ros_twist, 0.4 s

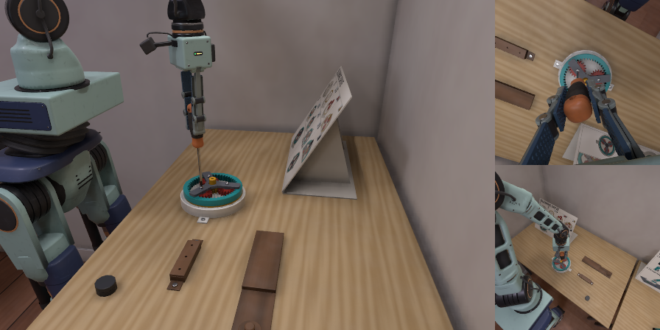R 340 29 221, 0 0 -100, -64 77 0, 31. Base. Camera 600 -701 466, -17 89 -42, 98 19 -1

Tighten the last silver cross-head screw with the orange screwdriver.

twist: {linear: {x: 0.009, y: -0.005, z: 0.000}, angular: {x: 0.00, y: 0.00, z: 2.07}}
gripper: {position: 0.020}
cmd_vel: {linear: {x: 0.000, y: 0.000}, angular: {z: 0.000}}
